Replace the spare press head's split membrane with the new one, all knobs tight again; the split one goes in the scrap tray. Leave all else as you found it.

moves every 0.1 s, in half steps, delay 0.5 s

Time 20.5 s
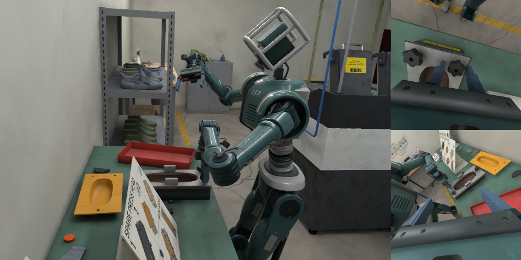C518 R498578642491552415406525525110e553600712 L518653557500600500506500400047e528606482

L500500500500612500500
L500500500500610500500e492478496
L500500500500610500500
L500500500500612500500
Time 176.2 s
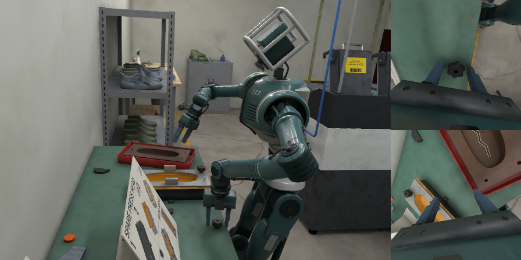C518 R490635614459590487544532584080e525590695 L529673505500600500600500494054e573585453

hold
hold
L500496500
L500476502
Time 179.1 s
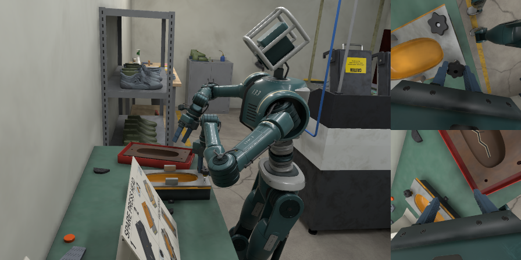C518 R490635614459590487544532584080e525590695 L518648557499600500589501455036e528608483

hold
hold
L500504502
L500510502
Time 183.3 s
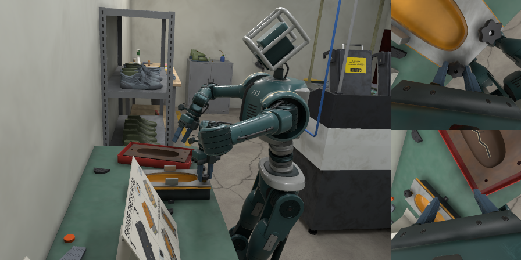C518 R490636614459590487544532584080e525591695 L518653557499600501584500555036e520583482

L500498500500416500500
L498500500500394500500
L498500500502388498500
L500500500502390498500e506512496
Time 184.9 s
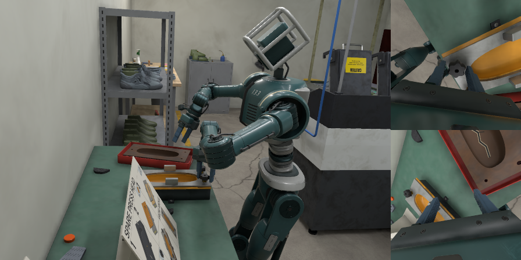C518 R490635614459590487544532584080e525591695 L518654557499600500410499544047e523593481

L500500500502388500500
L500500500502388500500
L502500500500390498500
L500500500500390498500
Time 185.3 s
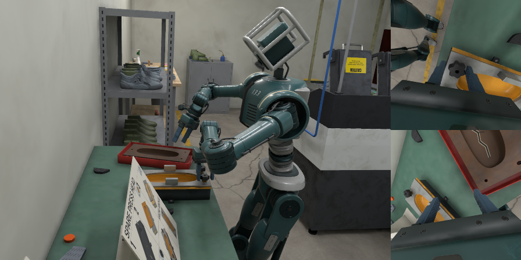C518 R490635614459590487544532584080e525591695 L519653557499600500410499456047e525598482

L498500500500390500500
L500500500500390500500
L500500502502390500500e506516502
L500500500502388500500
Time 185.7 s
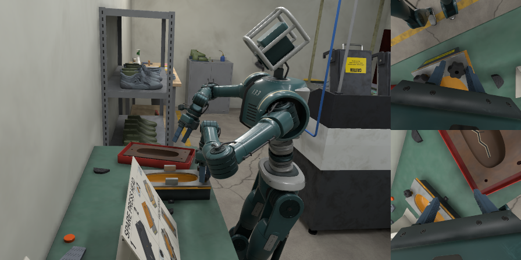C518 R490635614459590487544532584080e525590695 L518653557499600500461500408047e526601481

R500500500 L500498500500396500500
L500500500500434498500
L500500500500474500500
hold
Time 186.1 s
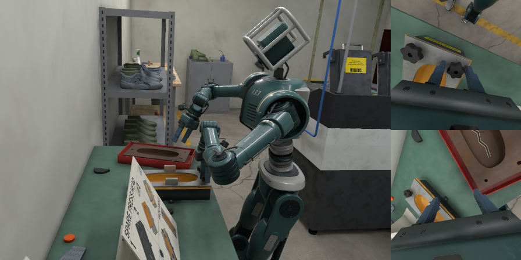C518 R490635614459590487544532584080e525591695 L519653557500600500547500412047e528606482

L500500500500500500460
L500500500500502500460
L500500500500502500460
L502500500500500500463
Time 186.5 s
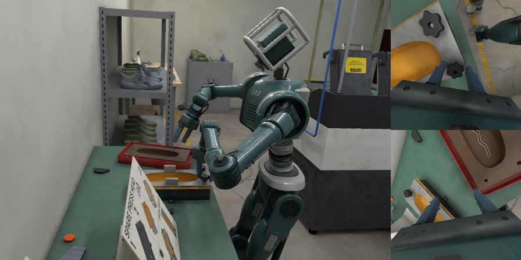C518 R490635614459590487544532584080e525591695 L519653557500600500588500452047e529609483

L502500500500508500500
L502500500500546500500
L502500500498586500500
L500500500498606500500
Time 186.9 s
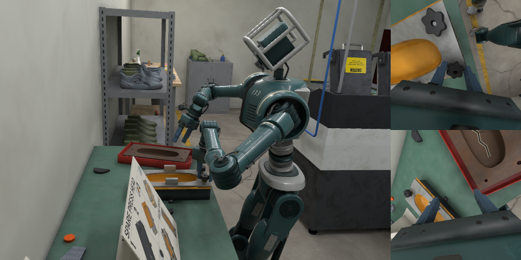C518 R490636614459590487544532584080e525591695 L518653557499600500589501455037e530609483

L500500500498610500500
L500500500498610500500
L500500502498612502500e488474496
L500500502498612502500
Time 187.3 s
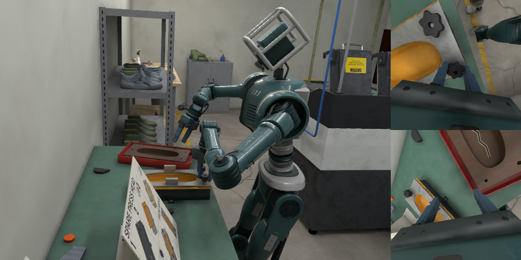C518 R490636614459590487544532584080e525591695 L518653557500600500582501443036e529609483

L500500502498612502500
L500500504500612500500
L500500504500610502500
L500500506500612502500
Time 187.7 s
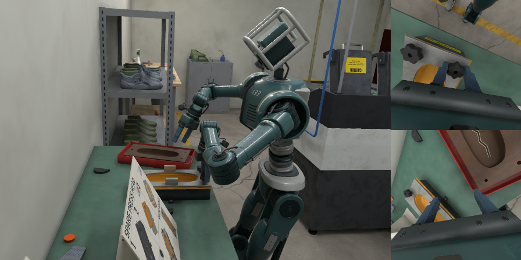C518 R490636614459590487544532584080e525591695 L519653556500600500519500402036e528604482

L500500506498612502500e486474504
L502500506500612502500
L502500508500612502500
L504500508500612502500
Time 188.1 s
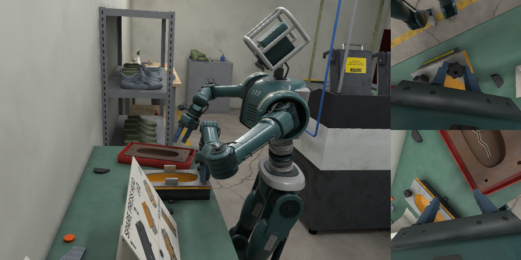C518 R490636614459590487544532584080e525591695 L518653556500600500442500419036e526600481

L504500508500612502500
L506500508500612502500
L506500508502612500500
L506500508502612500500
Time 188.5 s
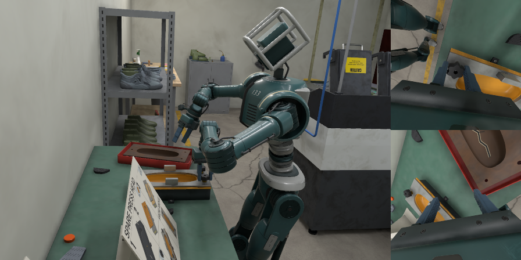C518 R490636614459590487544532584080e525591695 L518653556500600500401500485036e524595481

L508500506502612500500e494480504
L508500506502612500500e494478502
L508500506500612500500
L510500504500612500500
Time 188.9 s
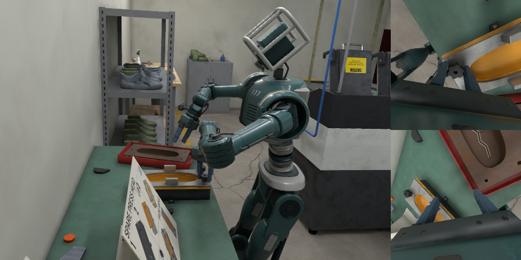C518 R490636614459590487544532584080e525591695 L518653556499600499421500561036e523591481

L510500504500612500500
L510500502500612498500
L508500502500606498500
L508500500498568498500
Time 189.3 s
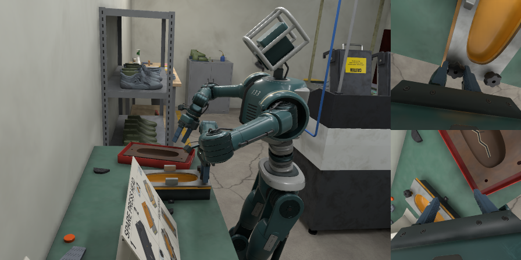C518 R490636614459590487544532584080e525591695 L517653556499600500499500600036e521586482

L508500500
hold
hold
L508500500500500500514
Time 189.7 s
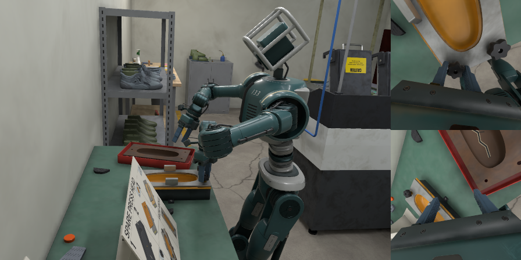C518 R490636614459590487544532584080e525591695 L517653557499600501571500570036e521584482

L508500500500500500511
hold
hold
L498500500498476498500
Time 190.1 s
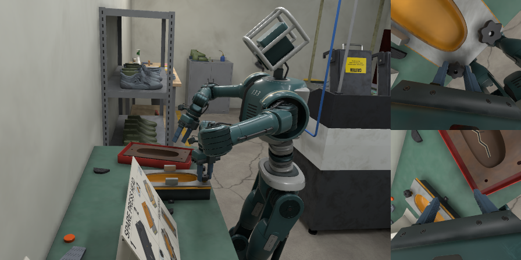C518 R490636614459590487544532584080e525591695 L518653557499600501584500554036e521583482

L498500500500434498500e500504502
L500500500500402500500
L500500500500390500500
L500500500500388500500
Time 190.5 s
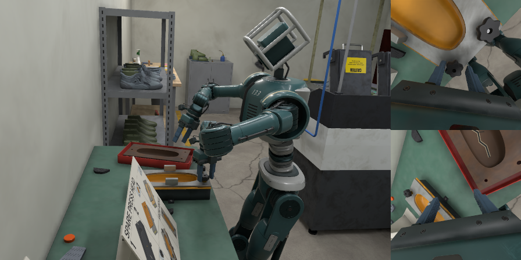C518 R490635614459590487544532584080e525591695 L519653557499600501584500554047e521583482

L498500500500388500500
L500500500502390500500
L500500500502390500500e506514496
L500500500502390498500
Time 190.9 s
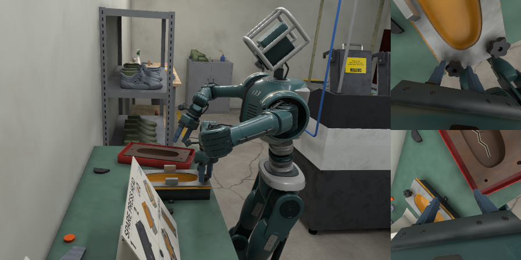C518 R490636614459590487544532584080e525591695 L518653557499600500547500588047e521584482

L500500500500388498500
L500502500500388498500
L500500500500390500500
L500500500500390500500
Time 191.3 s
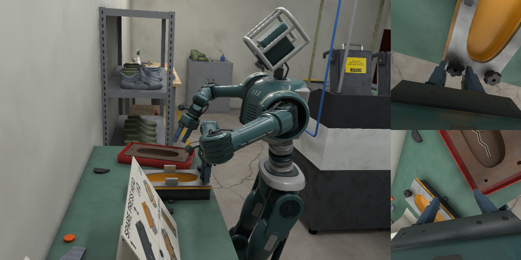C518 R490636614459590487544532584080e525591695 L518653557499600500460499592047e522589482

L500500500500390500500e504514500
L500500500500388500500
L500500500502388500500
L500500500502390500500
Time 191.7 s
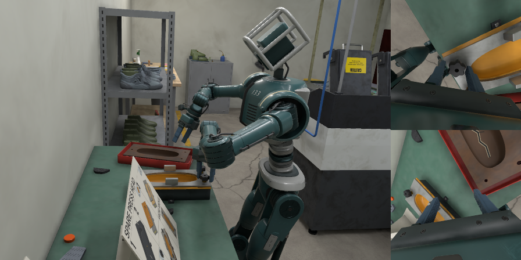C518 R490636614459590487544532584080e525591695 L518653557499600500406500534047e523593481

L500500500500390500500
L500500500500390500500
L500500500500390500500e506516502
L500500500502390500500
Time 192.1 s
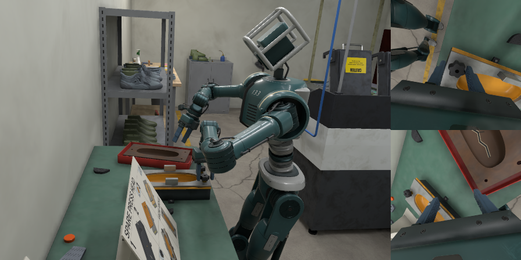C518 R490636614459590487544532584080e525591695 L519653557499600500410500456047e525597481

L500500500502388500500
L500500500500388498500
L500500500500390498500
L500502502500390500500e506520502
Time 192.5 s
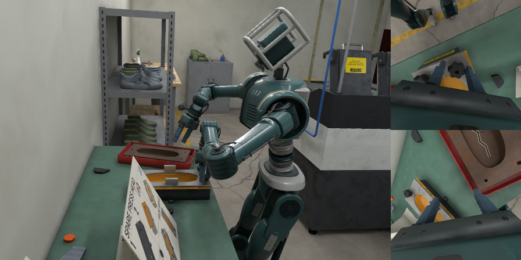C518 R490636614459590487544532584080e525591695 L518653557499600500460500408047e526601482

L500500500500390500500
L498500500502412500500
L500500500500456500500
L500500500500488500500
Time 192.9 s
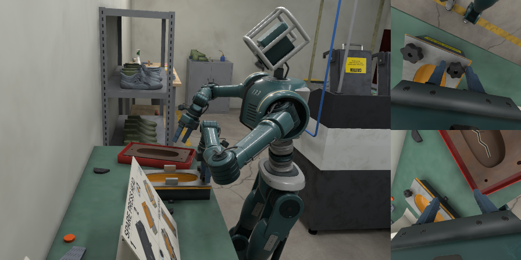C518 R490636614459590487544532584080e525590695 L519653557500600500539500408047e528605482

hold
L500500500500500500460
L500500500500500500460
L500500500500500500460
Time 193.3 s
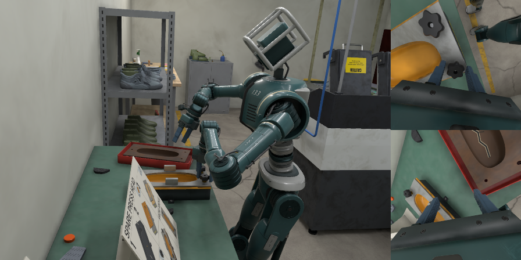C518 R490636614459590487544532584080e525591695 L518654557500600500588501453047e530609483

L500500500500500500463
hold
hold
L502500500500526500500
L502500500500568500500
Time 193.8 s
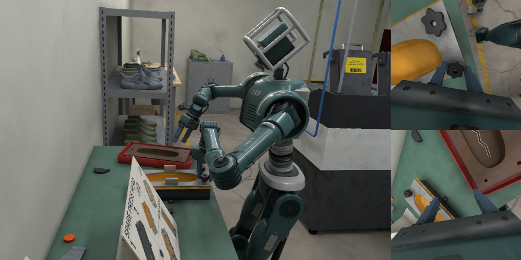C518 R490636614459590487544532584080e525591695 L518653557499600500589501455037e530609483

L502500500498598500500
L500500500498608500500
L500500500498612500500e488474496
L500500500498612500500
L500500502498610500500
